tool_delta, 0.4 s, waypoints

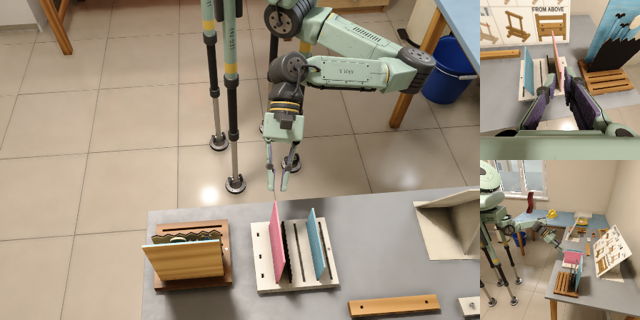R 70 763 486, -10 58 -81, -99 -5 9, 15. Base. Camera 924, -1 81 58, 100 1 0

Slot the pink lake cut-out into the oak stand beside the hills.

R490500563516500489500 B500500500
